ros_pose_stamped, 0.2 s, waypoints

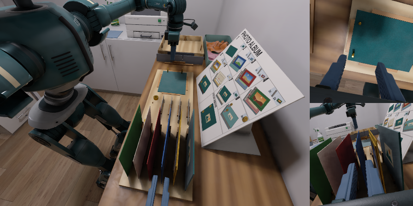R 462 -292 957, 0 100 0, 100 0 0, 16. L 426 292 981, 0 0 -100, 0 -100 0, 50. Base. Camera 476 -388 1316, -15 69 -71, 98 20 -2
right_pose: {position: {x: 0.4620, y: -0.2918, z: 0.9569}, orientation: {x: -0.498, y: -0.502, z: -0.500, w: 0.500}}
right_gripper: {position: 0.0157}
left_pose: {position: {x: 0.4258, y: 0.2921, z: 0.9809}, orientation: {x: -1.000, y: -0.001, z: -0.002, w: 0.001}}
left_gripper: {position: 0.0497}
base: {forward: 0.0000, left: 0.0000, turn_left: 0.000}

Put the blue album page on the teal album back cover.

right_pose: {position: {x: 0.4602, y: -0.2732, z: 0.9379}, orientation: {x: -0.499, y: -0.502, z: -0.499, w: 0.500}}
left_pose: {position: {x: 0.4258, y: 0.2921, z: 0.9809}, orientation: {x: -1.000, y: -0.001, z: -0.001, w: 0.000}}
base: {forward: -0.0002, left: 0.0001, turn_left: 0.000}
